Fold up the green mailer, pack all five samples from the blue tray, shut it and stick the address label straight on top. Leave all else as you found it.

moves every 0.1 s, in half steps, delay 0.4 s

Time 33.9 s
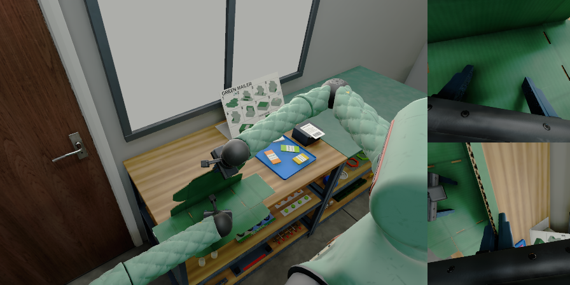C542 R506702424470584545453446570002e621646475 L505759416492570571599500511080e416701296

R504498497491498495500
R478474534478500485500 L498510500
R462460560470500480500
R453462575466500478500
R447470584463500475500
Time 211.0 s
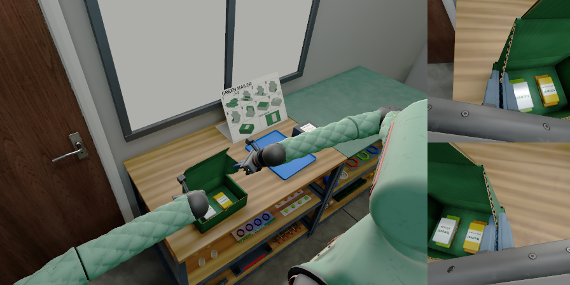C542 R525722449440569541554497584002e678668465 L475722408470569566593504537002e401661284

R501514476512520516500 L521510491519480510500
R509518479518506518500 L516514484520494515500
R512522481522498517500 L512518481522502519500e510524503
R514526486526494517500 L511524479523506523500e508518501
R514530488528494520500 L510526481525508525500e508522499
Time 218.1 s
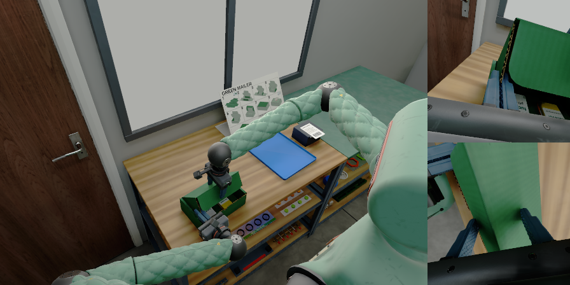C542 R505726420494600507438491578069e617648475 L485736403434510575575498566002e415694307

L502500498
L513496479500502500500e501518476
L530490449498506498500e503542440
L511486439497514490500e483514405
L470486450494526483500e452446379
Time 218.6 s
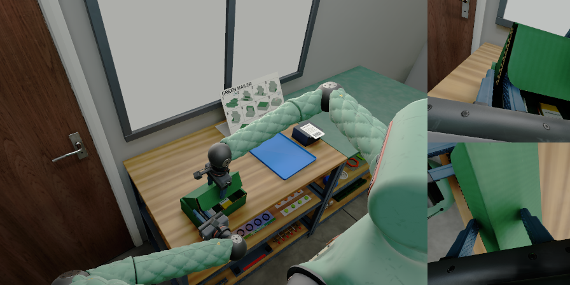C542 R505726420494600507438490578069e617649475 L485735403434509575575497566016e415693307

L442484465491534479500e442400362
L438482480482538480500e446376364
L442478495470542484500e455360378
L453476508463542489500e472378400
L464474518461538493500e485412424
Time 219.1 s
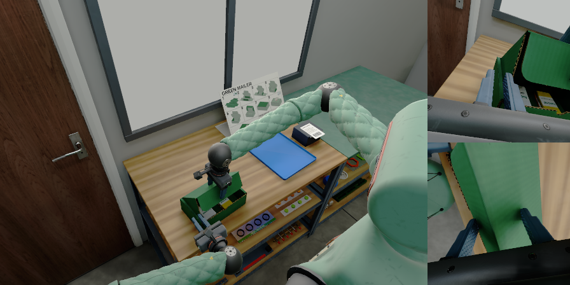C542 R505726420494600507438490578069e617649475 L484733391447518583583492555016e411694288

L475476523460534499500e493444459
L478474528462534501500e494452483
L480474528464532502500e493452505
L479476526466530502500e492452517
L481476526466530502500e491442537
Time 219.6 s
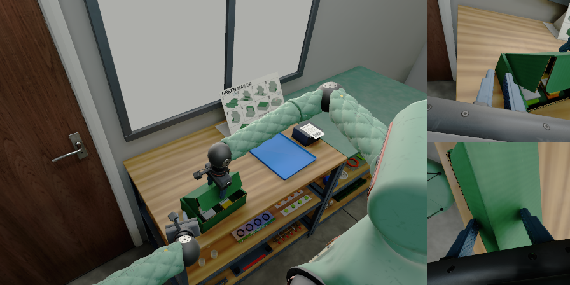C542 R505726420494600507438491578069e617649475 L471728392481549585597494525016e401664258

L485480524464530502500e491430557
L487480527462532501500
Re496506500 L488484529462534501500e496438580
Re496508500 L489486541458538501500e500466599
L493490554456542501500e505480622
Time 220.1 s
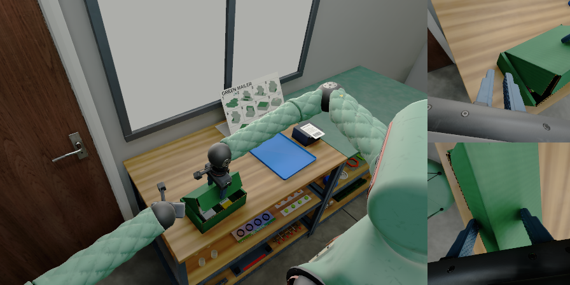C542 R505726420494600507438491578069e617649475 L464722399503574567600500496016e399650258

L505496571454546498500
L520508585456548499500
L534520597460550497500
L538528597464544496500
L541538594468540496500e569534680
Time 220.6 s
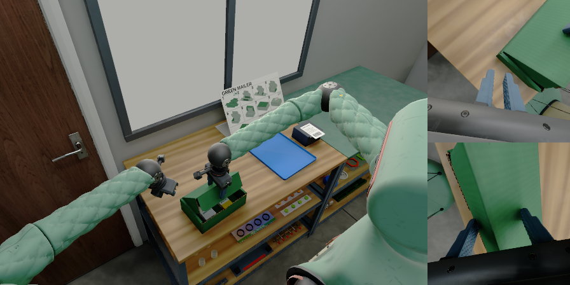C542 R505726420494600507438491578069e617649475 L460719411520593530592492462016e399636280

L542548584472536499500e577536663
L544560566480528500500e574550636
L549570546488518503500e566556605
L549578528492512503500e559558582
L552582522496510503500e558558574
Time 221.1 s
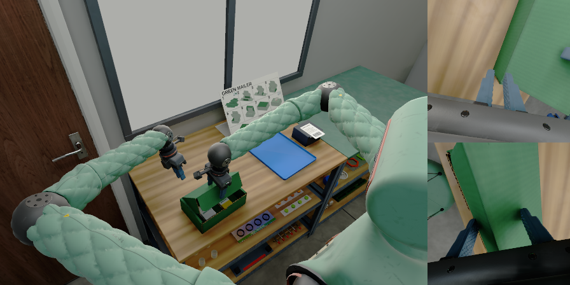C542 R505727420494600507438491578069e617648475 L468727438527595485569470434016e410638327

L537560513e541546547
hold
hold
L499498496500500500500
hold
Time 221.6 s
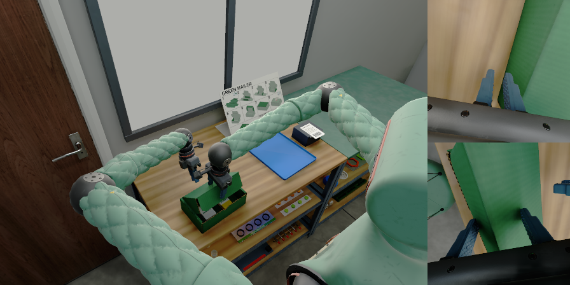C542 R505726420494600507438491578069e617649475 L482748449523593471558463428016e426649353

hold
L505498493
L512498483
L515496478
R500500498502500500500 L513496477500498500500
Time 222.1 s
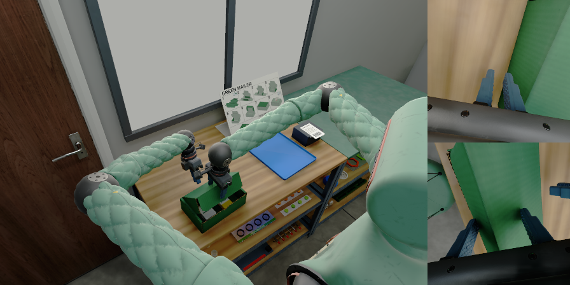C542 R505726421494600507438491578069e617648475 L482749449523593471558463428016e428651354

R500510498505498505500 L511496477
R500526500509498507500 L513496477
R500534500515498512500 L510496483
R502534496516498514500
R507532491518500514500
